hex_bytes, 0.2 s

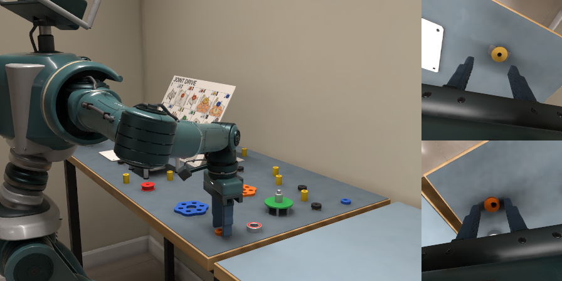R 26 436 952, 0 100 0, -39 0 92, 42. L -482 345 1733, 0 100 0, -69 0 73, 60. Base. Camera 455, 0 24 97, 100 0 0

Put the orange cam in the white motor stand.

8008008118008008009E680080080080080080073D800800800
